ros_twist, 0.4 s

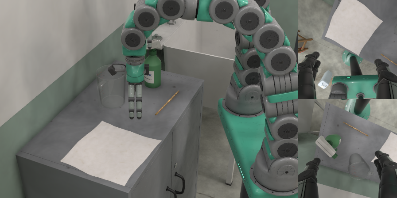R 455 -279 273, 0 0 -100, 10 99 0, 126, tips 0 -75 146, 12 74 147, -12 74 147. L 522 111 238, 0 0 -100, -10 -99 0, 126, tips 0 75 145, 12 -74 147, -12 -74 147. Camera 576 1290 1051, -7 -82 -56, -100 9 -1

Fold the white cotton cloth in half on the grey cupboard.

right_twist: {linear: {x: 0.011, y: 0.031, z: -0.014}, angular: {x: 0.00, y: 0.00, z: -0.09}}
right_gripper: {position: 0.114}
right_thumb: {thumb_x: 0.000, thumb_y: 0.030, thumb_z: 0.000}
right_index: {index_x: 0.000, index_y: -0.027, index_z: 0.000}
right_middle: {middle_x: 0.000, middle_y: -0.027, middle_z: 0.000}
left_twist: {linear: {x: 0.019, y: 0.008, z: -0.012}, angular: {x: 0.00, y: 0.00, z: -0.11}}
left_gripper: {position: 0.114}
left_thumb: {thumb_x: 0.000, thumb_y: -0.030, thumb_z: 0.000}
left_index: {index_x: 0.000, index_y: 0.031, index_z: 0.000}
left_middle: {middle_x: 0.000, middle_y: 0.031, middle_z: 0.000}
